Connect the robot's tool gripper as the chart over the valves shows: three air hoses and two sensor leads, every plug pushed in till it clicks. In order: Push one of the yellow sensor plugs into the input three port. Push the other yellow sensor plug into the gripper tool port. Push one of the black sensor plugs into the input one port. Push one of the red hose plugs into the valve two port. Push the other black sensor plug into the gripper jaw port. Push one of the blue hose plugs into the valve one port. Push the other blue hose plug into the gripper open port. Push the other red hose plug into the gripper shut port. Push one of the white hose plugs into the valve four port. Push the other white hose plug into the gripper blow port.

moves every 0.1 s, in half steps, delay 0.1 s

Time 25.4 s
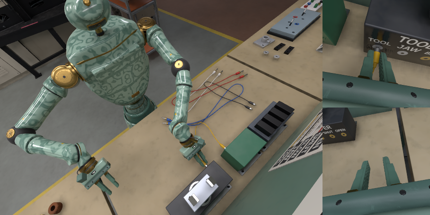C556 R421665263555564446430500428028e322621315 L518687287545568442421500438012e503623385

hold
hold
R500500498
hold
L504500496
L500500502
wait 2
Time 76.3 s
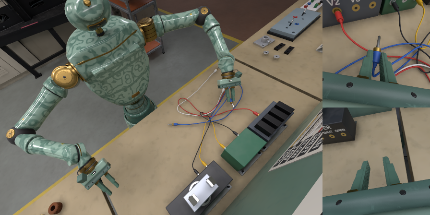C556 R421665263555564447430500428028e322621315 L569681368506568427400500492014e540605464

L574504509502464500500
L570506505502464498500
L554504501500472498500
L536504500500482498500
L526506499500486498500
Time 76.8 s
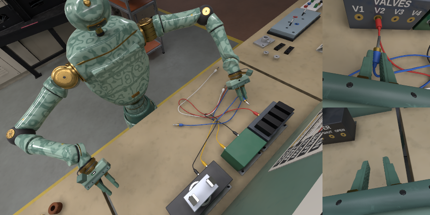C556 R421665263555564447430500428028e322621315 L588683369529568432408499460014e542600455

L522504497500488500500
L522504495500488500500
L526508493500486500500
L535514488500480500500
L535516482500478498500
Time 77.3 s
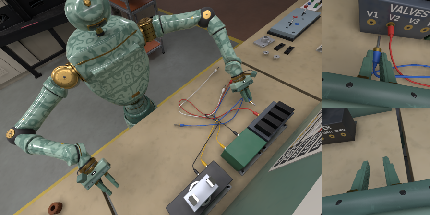C556 R421665263555564447430500428028e322621315 L594684368536568436413499450014e542600448

L527516483502480498500e496514458
L517510489502486498500e499514476
L510504496
L506490494
hold
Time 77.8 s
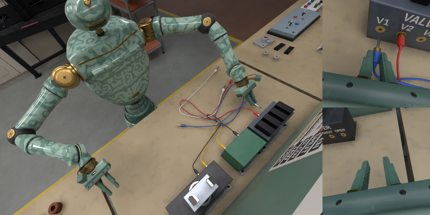C556 R421665263555564447430500428028e322621315 L600688364545568442421500438014e541603439

hold
hold
hold
L500500502
hold
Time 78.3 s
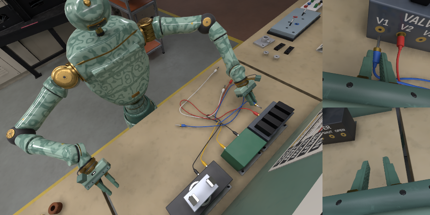C556 R421665263555564447430500428028e322621315 L600688364545568442421500438014e541603438

L500500502
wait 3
L498498500
L496498498 B500502500
L494500496 B500504500
L492500494 B500505500
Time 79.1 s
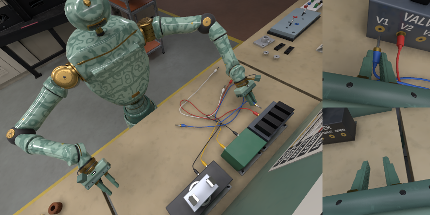C556 R421665263555564447430500428028e323621315 L600688364545568442421500438014e541603439

L488500491 B500507500
L486498489 B500508500
L484498489 B500509500
L483498487 B500511500
L483498485 B500512500
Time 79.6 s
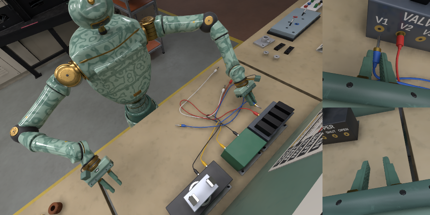C556 R424665266555564447430500428028e326621317 L600688363545568442421500438014e544602440

L479500485 B500513500
L477500483 B500514500
L477500481 B500515500
L477498481 B500516500
L475498481 B500516500
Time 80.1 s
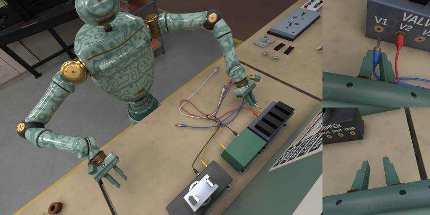C556 R430665270555564447430500428028e331621322 L600688363545568442421500438014e549601441

L473500481 B500516500
L473498481 B500517500
L473498479 B499517500
L475500479 B499516500
L473498481 B500516500
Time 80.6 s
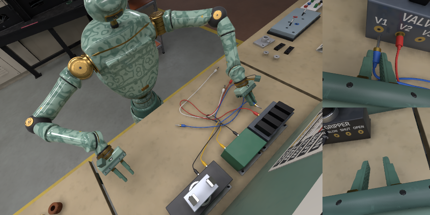C556 R436665275555564447430500428028e338621327 L600688363545568442421500438014e555599443

L475498481 B500516499
L477500481 B500515499
L477500483 B500514500
L477498483 B500513500
L481498485 B500513500
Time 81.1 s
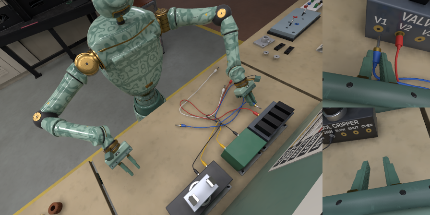C556 R443665281555564446430500428028e345621332 L600688363545568442421500438014e561599444

L483498487 B500512500
L485498487 B500510500
L485498487 B500508500
L488498491 B500507500
L492498496 B500506500
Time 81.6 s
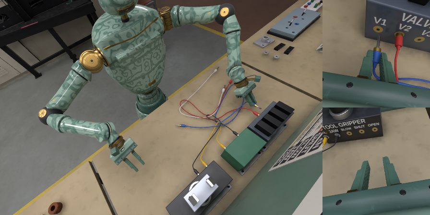C556 R448665284555564446430500428028e349621336 L600688363545568442421500439014e564598444

L494498496 B500504500
B500502500
hold
hold
hold
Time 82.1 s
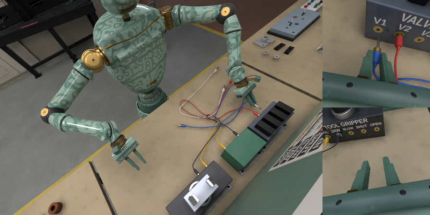C556 R449665286555564446430500428028e351621337 L600688363545568442421500438014e565598444

L510500500504500502500
L518498497506500504500
L516496493e498504496
L510498490e500510498
L510498490e498508494
